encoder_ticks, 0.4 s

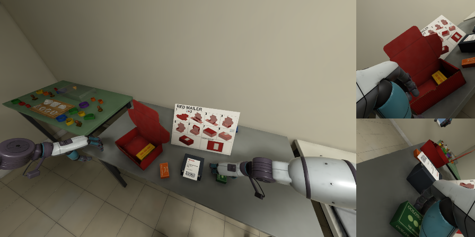R joints 78 75 -108 124 37 -21 -3, 462 -261 806, 30 -10 -95, 30 95 0, 75, tips 21 10 153, 30 105 155, 6 106 155. L joints 39 99 -58 119 141 -13 -69, 496 438 965, 19 -16 -97, -74 63 -25, 42, tips 21 -27 153, 30 -90 155, 6 -89 154. Torso joints 533. Base. Head 0 42. Camera 157 0 1516, 74 0 -67, 0 -100 0
2939,2897,816,3462,2464,1811,2018,75,21,10,153,30,105,155,6,106,155,2495,3173,1393,3399,3651,1896,1265,42,21,-27,153,30,-90,155,6,-89,154,533,0,0,2048,2047,2527

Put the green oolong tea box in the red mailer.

2939,2898,816,3462,2464,1811,2018,65,21,15,153,30,101,155,6,101,155,2494,3172,1393,3399,3651,1896,1265,42,21,-27,153,30,-89,155,6,-89,154,533,0,0,2048,2047,2527
